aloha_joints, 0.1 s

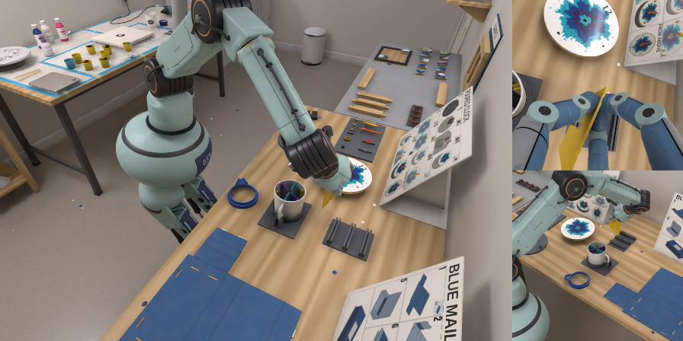R joints 38 40 80 49 74 -36, 526 -211 191, 30 62 -73, 90 -43 1, 0, tips 0 -8 147, 5 5 146, -6 4 145. Torso joints 286. Base. Camera 456 -840 737, -17 73 -66, 97 24 1
[0.670, 0.700, 1.397, 0.854, 1.290, -0.628, 0.00, 0.000, -0.008, 0.147, 0.005, 0.005, 0.146, -0.006, 0.004, 0.145, 0.286, 0.000, 0.000, 0.000]

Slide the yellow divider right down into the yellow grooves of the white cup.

[0.710, 0.532, 1.747, 1.016, 1.071, -0.667, 0.08, 0.000, 0.013, 0.134, -0.011, -0.012, 0.131, 0.010, -0.009, 0.132, 0.285, 0.000, 0.000, 0.000]
